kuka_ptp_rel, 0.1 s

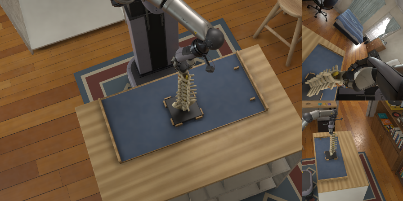R joints 143 -11 26 67 -29 -107 145, 477 -49 1168, 0 0 -100, -45 -89 0, 23, tips 12 22 104, 20 57 105, 4 58 105, -9 36 47. Torso joints 806. Base. Camera 1182 -318 2475, -43 8 -90, 33 94 -7

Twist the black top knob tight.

PTP_REL {A1 1.96, A2 0.73, A3 1.28, A4 3.44, A5 -2.50, A6 3.16, A7 -4.03}
GRIP(23.8)
SET_thumb({thumb_x -0.6, thumb_y -4.2, thumb_z 0.6})
SET_index({index_x 0.3, index_y 3.1, index_z 0.5})
SET_middle({middle_x 0.0, middle_y 2.6, middle_z 0.5})
